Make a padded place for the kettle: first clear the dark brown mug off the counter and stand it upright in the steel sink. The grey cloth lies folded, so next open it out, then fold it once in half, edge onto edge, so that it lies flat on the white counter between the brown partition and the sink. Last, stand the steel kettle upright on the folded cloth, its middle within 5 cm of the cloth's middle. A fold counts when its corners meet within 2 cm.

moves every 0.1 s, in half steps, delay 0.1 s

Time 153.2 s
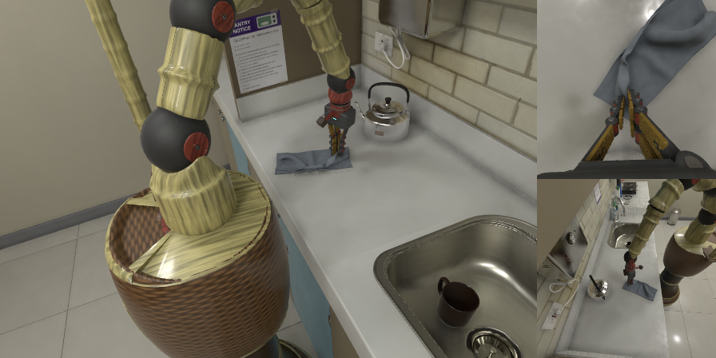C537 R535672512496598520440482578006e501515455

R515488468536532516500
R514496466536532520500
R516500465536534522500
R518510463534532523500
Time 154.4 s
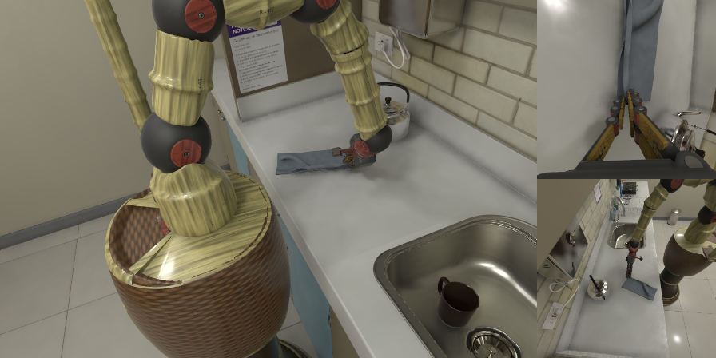C537 R543677498490574566492433574005e511530432

R499496496500500500519
R499492496
R497488497
hold
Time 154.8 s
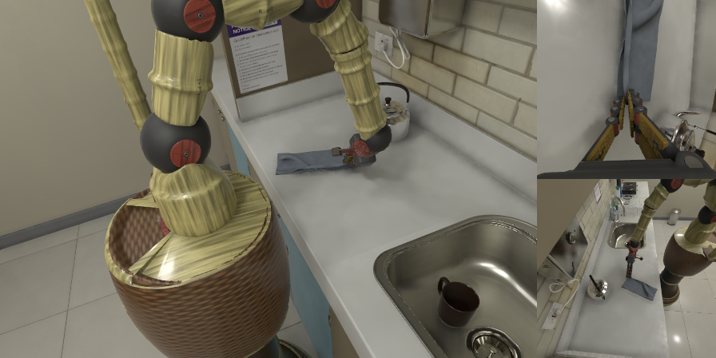C537 R543676498490574566492433574010e511529431

R497494499
Re484520488
Re484520488
hold
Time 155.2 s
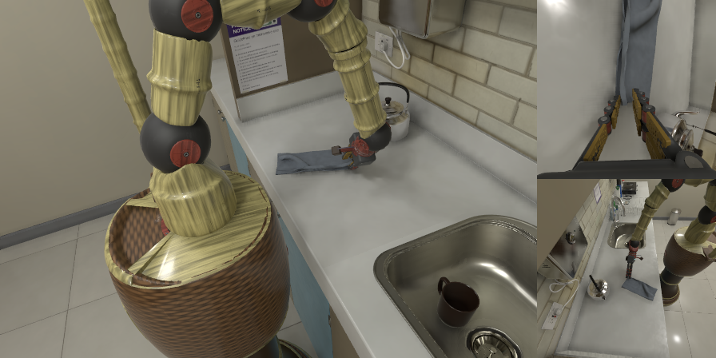C537 R543676498490574566492433574025e509530430

hold
R501484483
R501470470498500501500
R492452467484500501500
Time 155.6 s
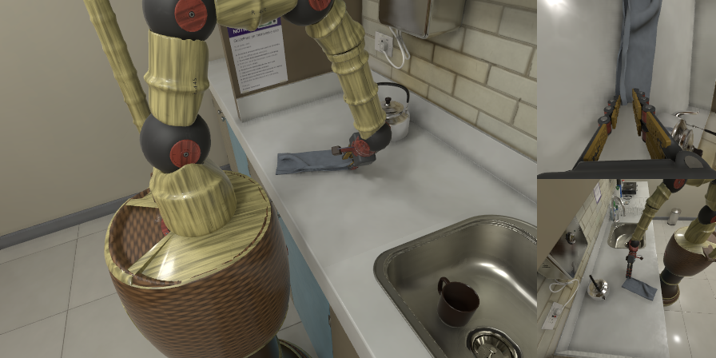C537 R543675497490575566492433574025e508529429

R480440471465502503500
R472440486455502504500
R468450498453502504500
R468458504455502504500
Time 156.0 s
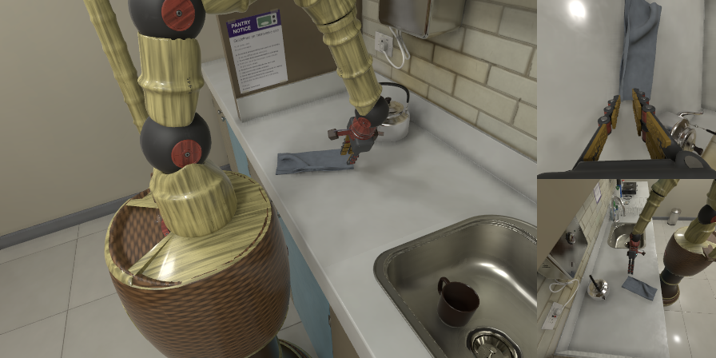C537 R539663491489588546495453588025e501509433

R453460511460504500500
R430462518468508498503
R409468523476510497500
R399476526482510497500
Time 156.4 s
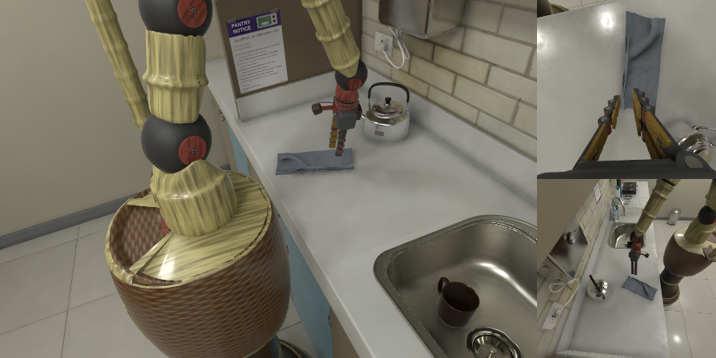C537 R527655495491597522499478597025e490497443

R398482528486510496500
R400484528486512496500
R402486527484512497500
R402484529486512496500
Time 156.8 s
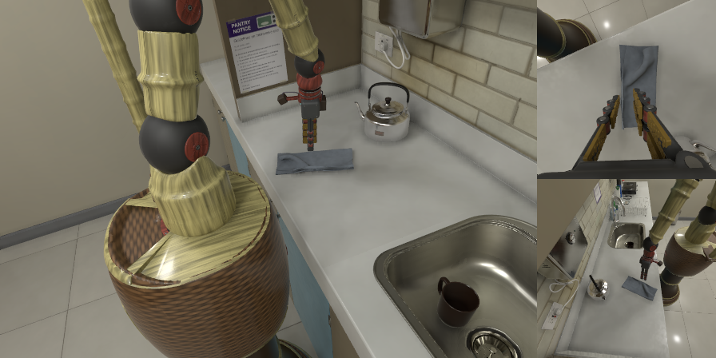C537 R505652501496599512507489599028e476492450

R408484527487512498500
R414486521489510497500
R436488516491508499500
R457492510494506500500
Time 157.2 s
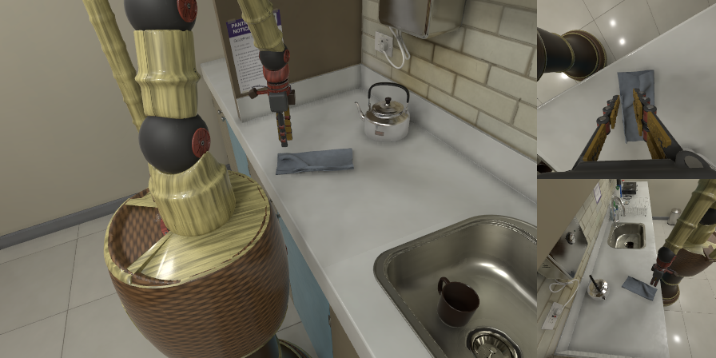C537 R488650507500600503513497599028e467491454

R478494505
hold
hold
hold
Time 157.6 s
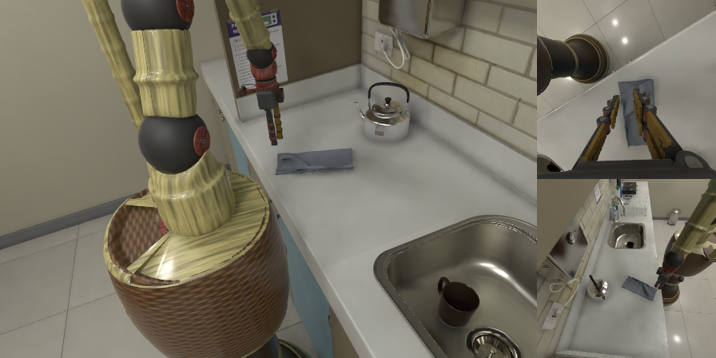C537 R482649509500600500516500599028e463491456

hold
R499516496500502500500
R501538496502506499500
R503564495502510499500
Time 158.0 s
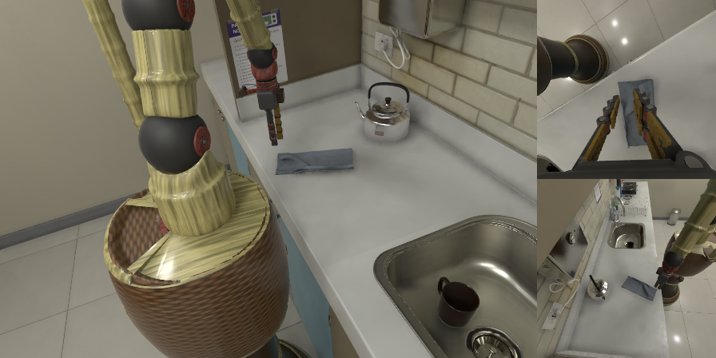C537 R482650509500600500516500599028e464492457

R503578497504510499500
R503580495504508499500
R502570493504506499500
R500552494504504499500
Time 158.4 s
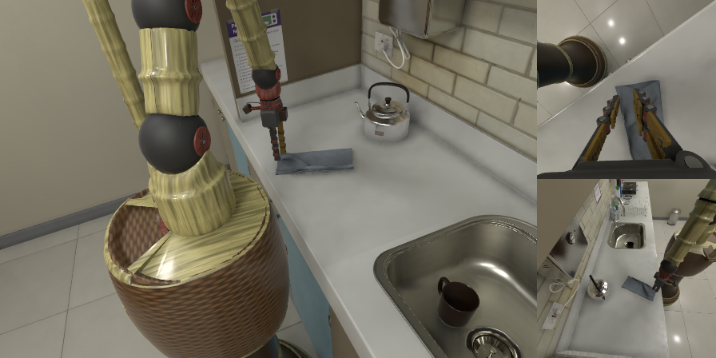C537 R483666509500600501523499597028e468502466

R498536494502502499500
R499516498
hold
R499496498
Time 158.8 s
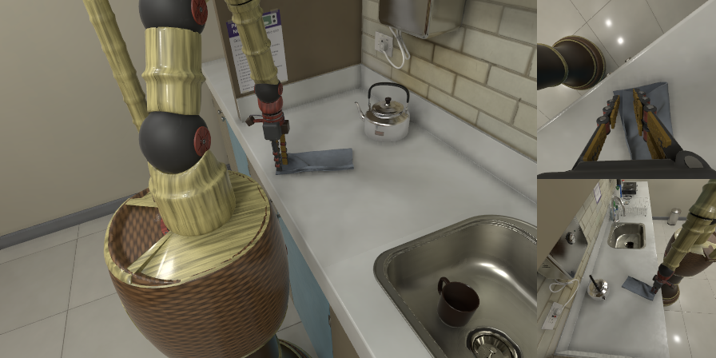C537 R483675508500600502525498597028e470509471

hold
hold
R497500499
R497504499
R499506498
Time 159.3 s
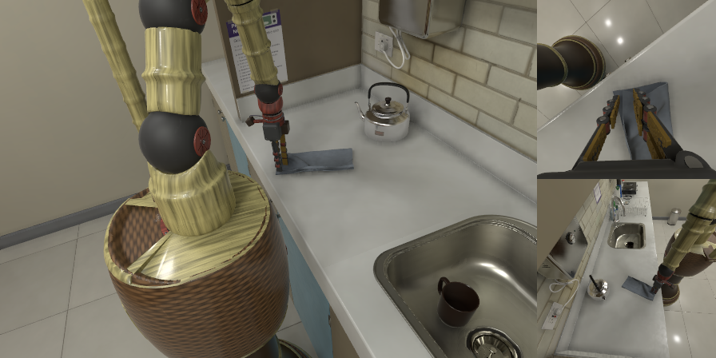C537 R483676508500600503525497597028e470509471

R499506498
R499506496
R499506496
R499496496500500500497
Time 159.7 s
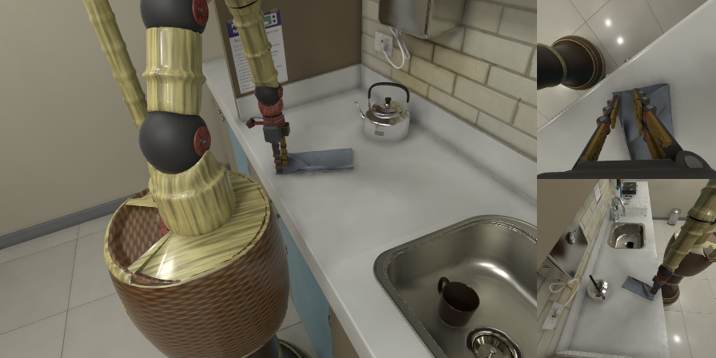C537 R483678508501600503525497597028e470510472

hold
hold
R499498496500500500509
hold
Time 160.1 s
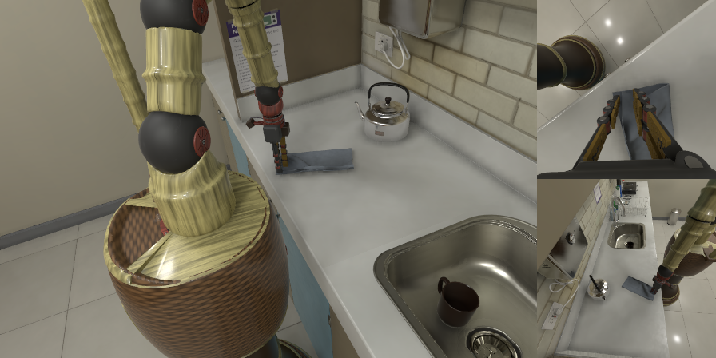C537 R483677508500600503525497597025e470510472

hold
R499498496500500500490
R499496498500500500490
R499496498500500500490
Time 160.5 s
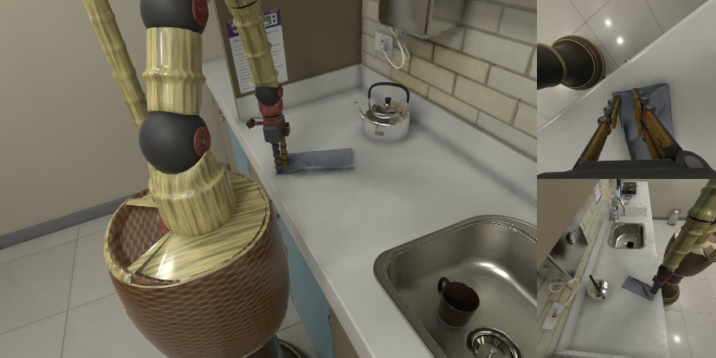C537 R483677508500600503525497597027e470510472

R497496499500500500490
R497496499500500500473
R499496498
hold
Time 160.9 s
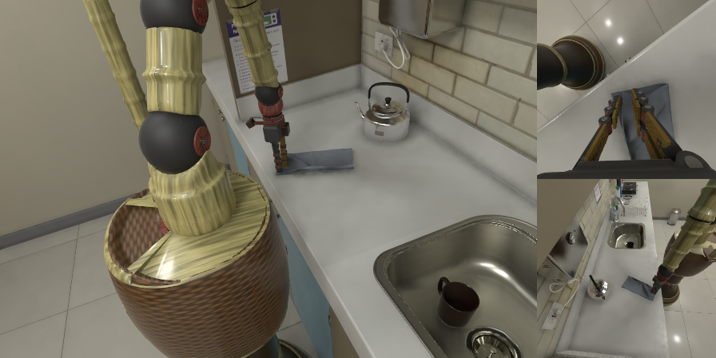C537 R483677508500600503525497597020e470510472

hold
hold
hold
hold
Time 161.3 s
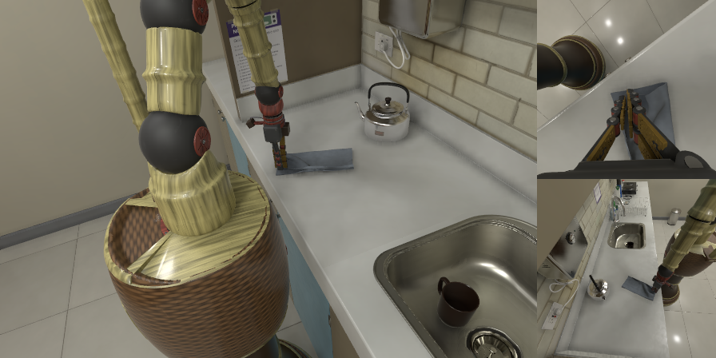C537 R483677508500600503525497597002e470510472

hold
hold
hold
R497486490500494500500
R495476483500488500500
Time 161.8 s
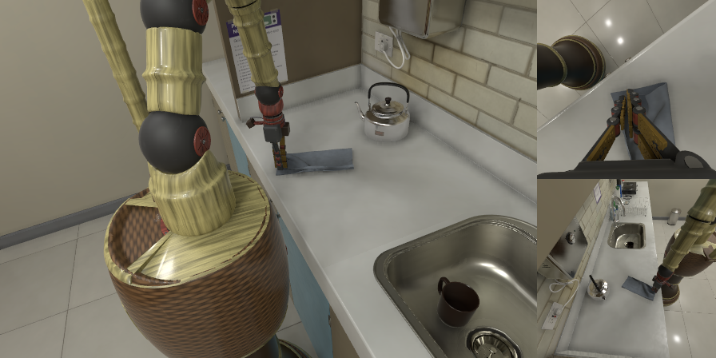C537 R483677508500600502524498597002e470510472

R493478473502482499500
R493490466502480499500
R495506472502482499500
R497514484500488500500
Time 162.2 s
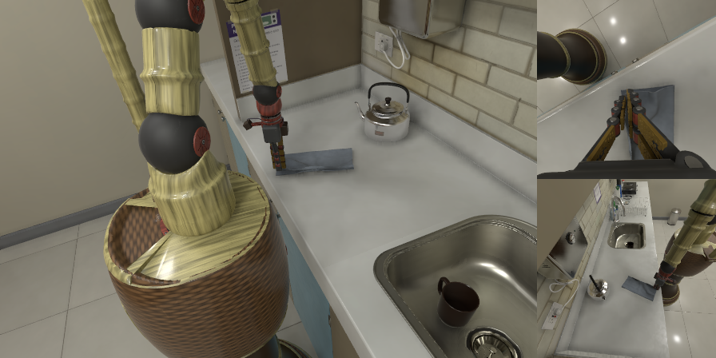C537 R482675502500600504510496599002e470507468

R497510490
hold
R497496497
hold
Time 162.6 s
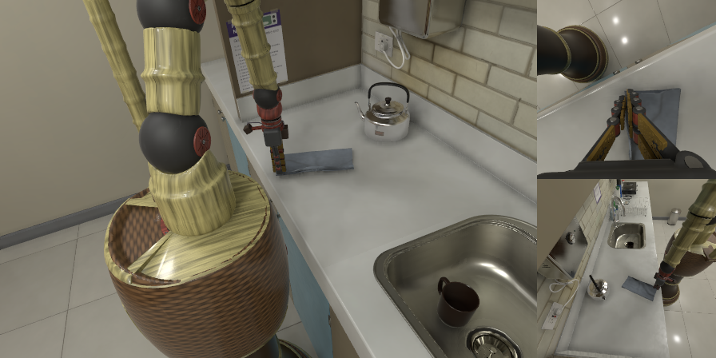C537 R482677502500600503508497600002e470508469

hold
hold
R499496498502500499516
hold
R499494498
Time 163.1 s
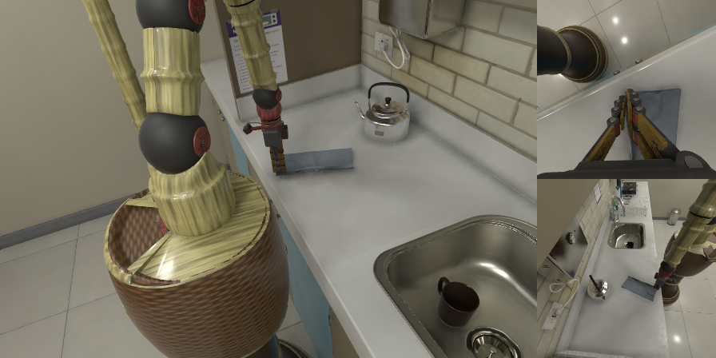C537 R482676501500600504508496600002e470508469

hold
hold
hold
hold
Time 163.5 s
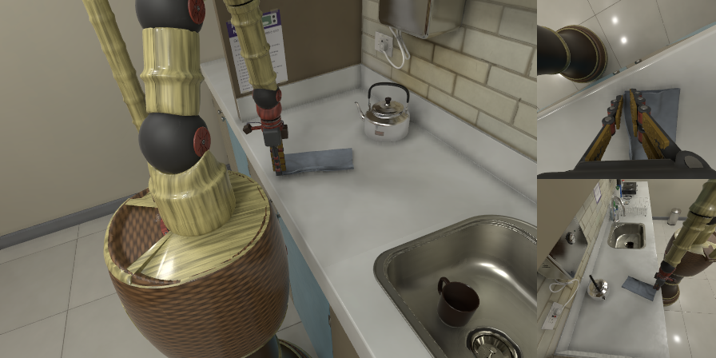C537 R482676501500600504508496600018e470508468

hold
R498498486496500499500
R496500474492498501500
R496502474
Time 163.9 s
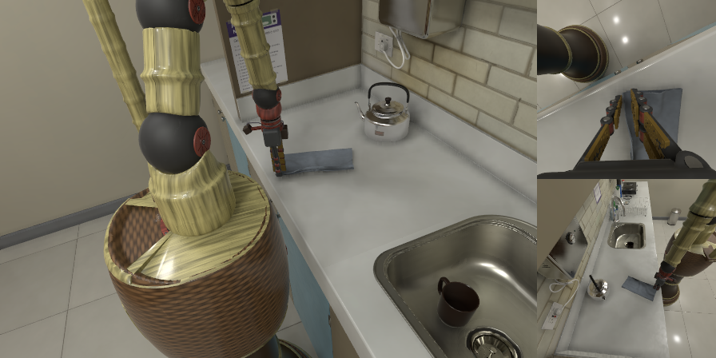C537 R482676500501600502508498600018e470508468

R498500480498500501500
R498486486
R499468490
R506450494
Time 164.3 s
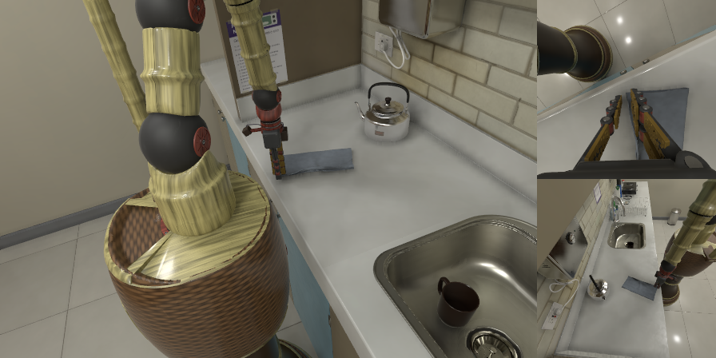C537 R481674496500600500507500600018e470505466

R520440496
R550446499
R580458502
R598464504
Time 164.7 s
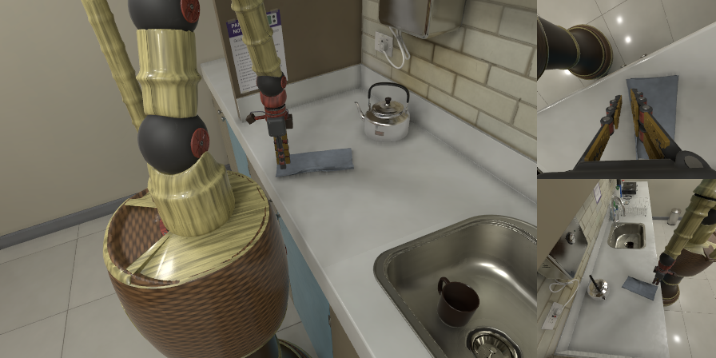C537 R489664496500600500507500600018e471499460

R604466505
R604464505
R602466503
R604466503
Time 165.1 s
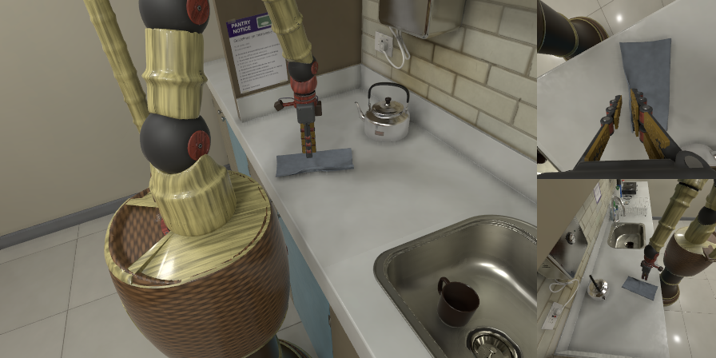C537 R514657498499600500507500600018e483497453

R603470501
R599480500
R587496497
R565502498
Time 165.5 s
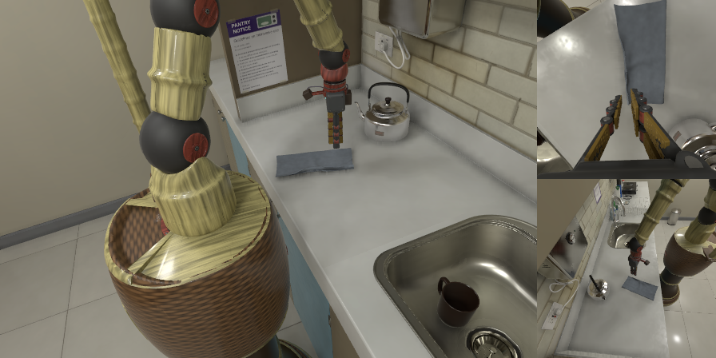C537 R533653498499600500507500600018e491499451

R541504497
R518502496
hold
hold
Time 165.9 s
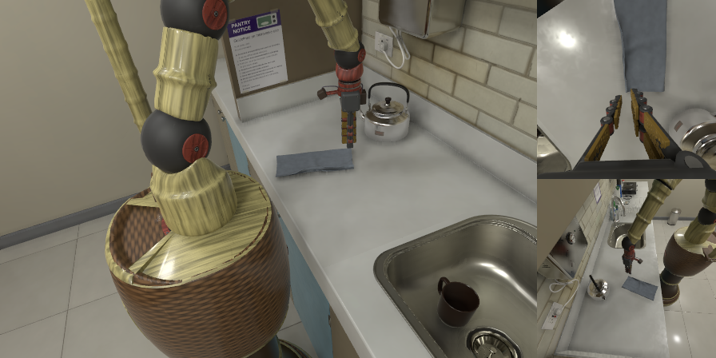C537 R542654498500600500507500600018e496502451

hold
hold
R497516497
R495536497
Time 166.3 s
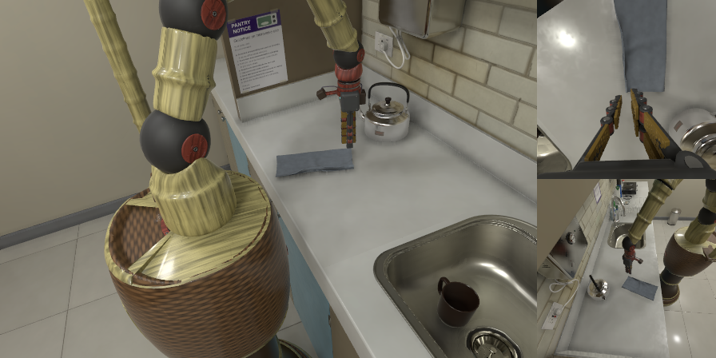C537 R542654498500600500507500600018e496502451

R492554496
R492558496
R490556495
R492550494502500499500
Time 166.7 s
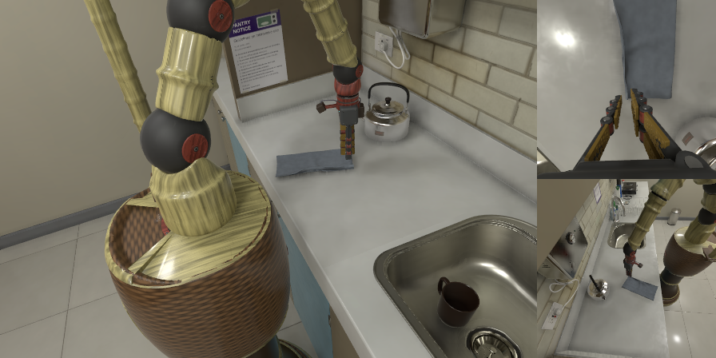C537 R540668498500600499507501600018e500511456

R494540494
R498530492
R498514488
R498504480
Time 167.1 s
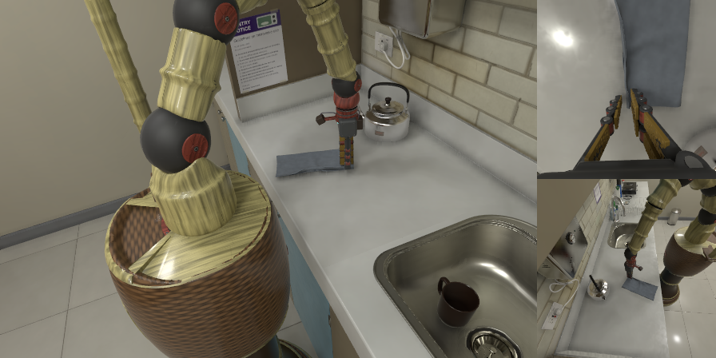C537 R539676497500600500507500600018e502515458

R497498478
R495500478
R496504482
R498508488
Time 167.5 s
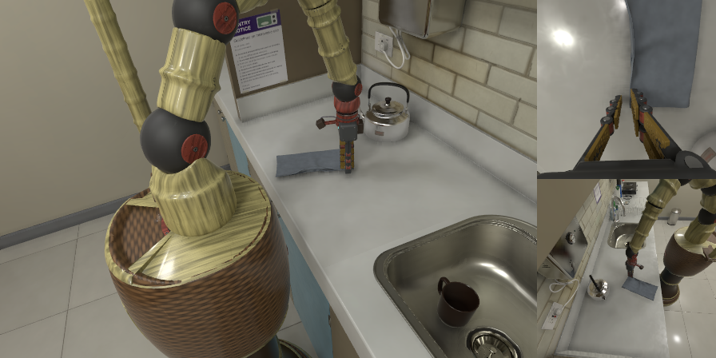C537 R539676493500600500507500600018e503515457

hold
hold
hold
hold
R499478496
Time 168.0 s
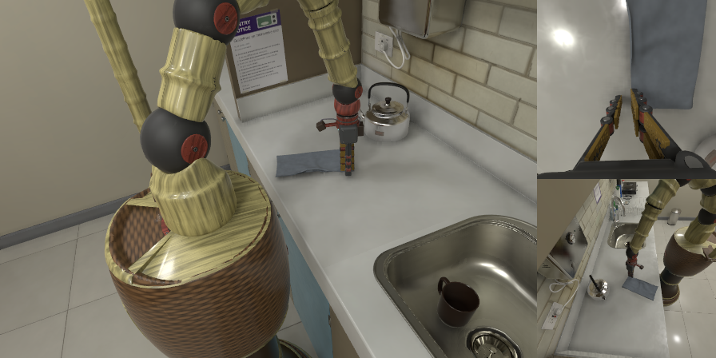C537 R539677492500600500507500600018e504516457

R499456498
R501430502
R502414508500502500505
R511406522502510487500
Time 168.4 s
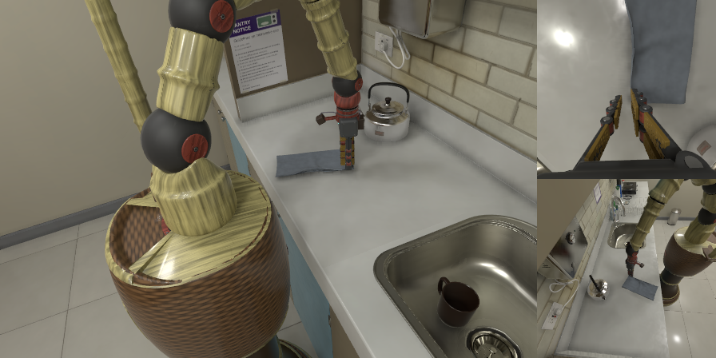C537 R539667493501600500508500600018e499507452

R522406537504518472511
R527408550504524461500
R531410557506526458516
R534412561506526458500
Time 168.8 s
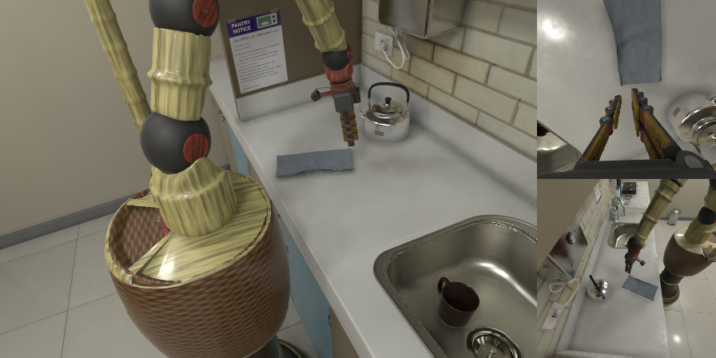C537 R543650500518598502519495598023e489498450

R537412562506526458510
R540418567505526456500
R544424572505524456510
R546440580504518467500
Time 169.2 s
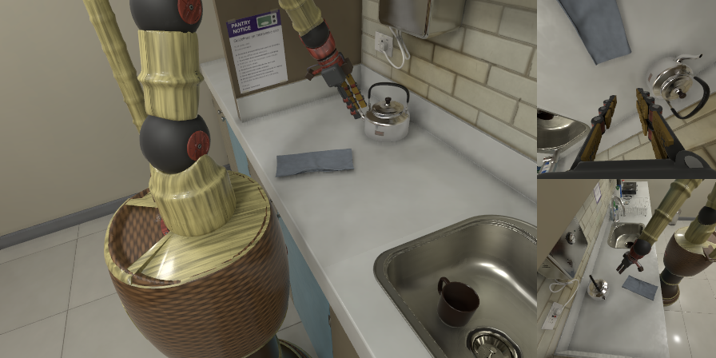C537 R552630516550587499535481592042e477497454

R550454585503510482510
R553470588
R555482587501500497507
R551490582
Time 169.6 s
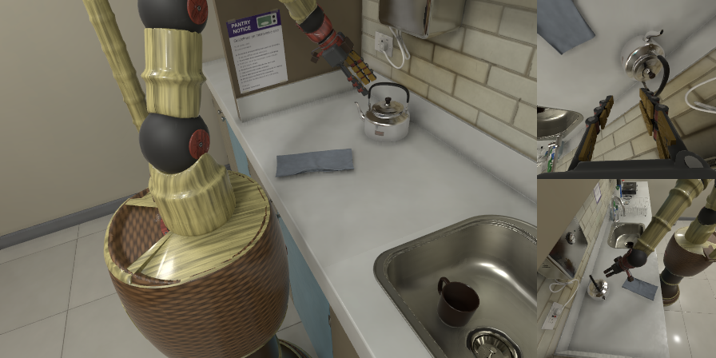C537 R562622532559581496539476589054e479503461

R544492572501498497503
R532494553
R519496534
R509496514
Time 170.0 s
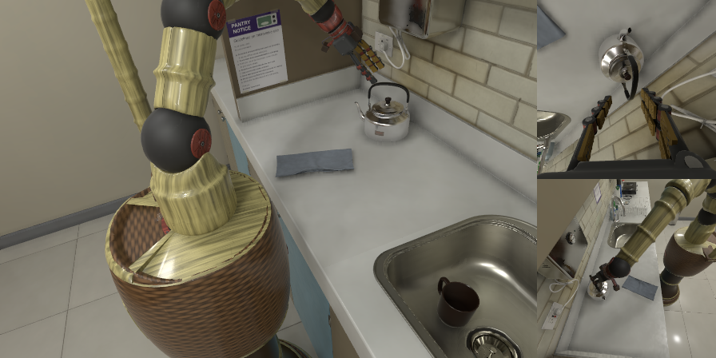C537 R572621549560580496539476589060e485514472

hold
hold
hold
R512512498
